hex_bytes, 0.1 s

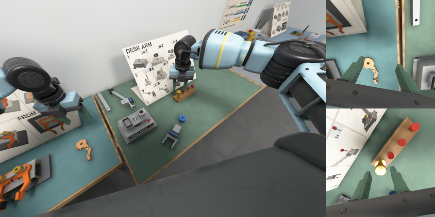R 87 394 448, 0 100 0, 100 0 -5, 42. L -343 373 238, 0 100 -1, 97 0 26, 70. Base. Head -14 52. Camera 483, 0 79 62, 100 0 0

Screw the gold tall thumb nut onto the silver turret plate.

7FD80184C8008008009E98008008008008008005DD800800800800800
